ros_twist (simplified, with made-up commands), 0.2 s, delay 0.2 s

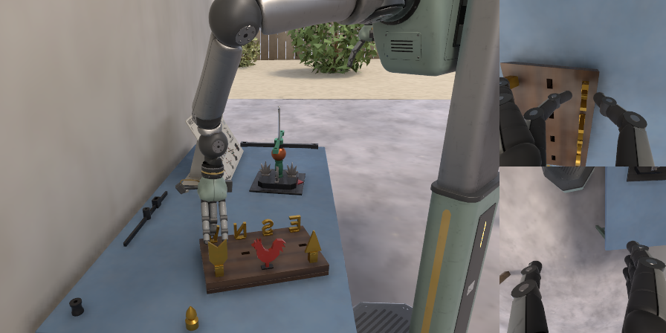R 459 -371 434, 0 0 -100, 76 65 0, 126, tips 0 -75 145, 23 74 147, 0 74 147, -23 74 147. L 321 549 84, -1 11 -99, 87 -48 -7, 33, tips 0 26 145, 23 -103 129, 0 -24 147, -23 -102 129. Base. Camera -440 1050 609, 71 -60 -36, -65 -76 -2

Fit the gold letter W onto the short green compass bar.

right_twist: {linear: {x: 0.000, y: 0.000, z: 0.000}, angular: {x: 0.00, y: 0.00, z: 0.00}}
right_gripper: {position: 0.126}
right_thumb: {thumb_x: 0.000, thumb_y: 0.000, thumb_z: 0.000}
right_index: {index_x: 0.000, index_y: 0.000, index_z: 0.000}
right_middle: {middle_x: 0.000, middle_y: 0.000, middle_z: 0.000}
right_ring: {ring_x: 0.000, ring_y: 0.000, ring_z: 0.000}
left_twist: {linear: {x: 0.001, y: 0.000, z: -0.022}, angular: {x: 0.00, y: 0.00, z: 0.00}}
left_gripper: {position: 0.032}
left_thumb: {thumb_x: 0.000, thumb_y: 0.000, thumb_z: 0.000}
left_index: {index_x: 0.000, index_y: 0.000, index_z: 0.000}
left_middle: {middle_x: 0.000, middle_y: 0.000, middle_z: 0.000}
left_ring: {ring_x: 0.000, ring_y: 0.000, ring_z: 0.000}
cmd_vel: {linear: {x: 0.000, y: 0.000}, angular: {z: 0.00}}
